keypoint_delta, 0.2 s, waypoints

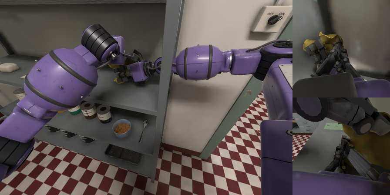R -147 269 518, -90 33 29, 36 17 92, 0. L -121 171 535, -1 41 91, 7 -91 41, 0. Camera 1231, 0 62 78, 100 0 0

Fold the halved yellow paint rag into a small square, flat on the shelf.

R500506500 L499500500500495502500503498
